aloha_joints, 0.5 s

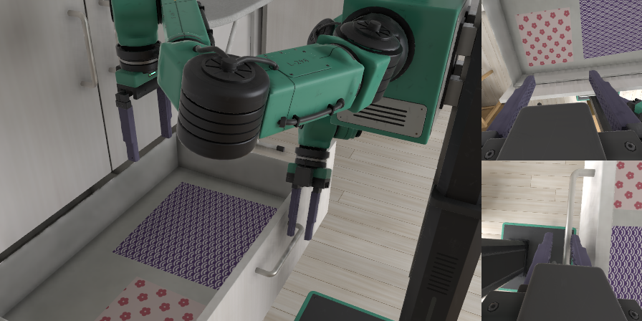R joints 56 25 -123 128 24 -51 35, 168 103 715, -9 47 -88, 99 0 -10, 26. L joints 103 77 -93 128 99 -97 50, 394 268 951, -1 0 -100, -3 -100 0, 80. Torso joints 707. Camera -76 839 1369, 39 -75 -53, -89 -46 0
[1.803, 1.340, -1.618, 2.232, 1.730, -1.689, 0.874, 1.00, 0.986, 0.435, -2.155, 2.239, 0.420, -0.895, 0.617, 0.32, 0.707]

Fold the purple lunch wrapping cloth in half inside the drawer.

[1.622, 1.296, -1.727, 2.317, 1.545, -1.550, 0.842, 0.91, 1.292, 0.531, -1.966, 2.341, 1.333, -0.843, 0.362, 0.36, 0.707]
